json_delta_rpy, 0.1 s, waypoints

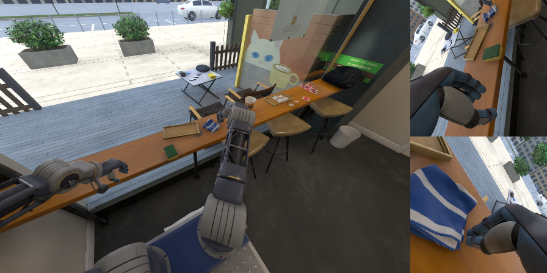R 805 -531 31, 7 -5 -100, 99 13 6, 0, tips 12 35 104, 18 43 106, 4 43 105, -10 42 102. L 540 132 197, 0 0 -100, -75 67 0, 28, tips 12 -19 104, 18 -60 105, 3 -59 105, -10 -60 102. Head -28 46. Camera 134 -39 713, 61 -33 -72, -48 -88 0

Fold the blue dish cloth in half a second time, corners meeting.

{"right": {"position": {"x": -4.7, "y": 1.6, "z": 4.5}, "rotation": {"roll": 1.1, "pitch": -3.6, "yaw": 1.2}, "grip": 0.07, "thumb": {"thumb_x": 0.2, "thumb_y": -7.6, "thumb_z": 0.2}, "index": {"index_x": 0.2, "index_y": 4.4, "index_z": -0.5}, "middle": {"middle_x": -1.0, "middle_y": 9.2, "middle_z": 0.5}, "ring": {"ring_x": 0.2, "ring_y": 6.4, "ring_z": -0.2}}, "left": {"position": {"x": -0.4, "y": 0.0, "z": -0.4}, "rotation": {"roll": 0.0, "pitch": 0.0, "yaw": 0.4}, "grip": 0.36, "thumb": {"thumb_x": -0.1, "thumb_y": 0.0, "thumb_z": 0.0}, "middle": {"middle_x": 0.0, "middle_y": -0.8, "middle_z": 0.3}}, "head": {"pan": 0.2, "tilt": -0.1}}
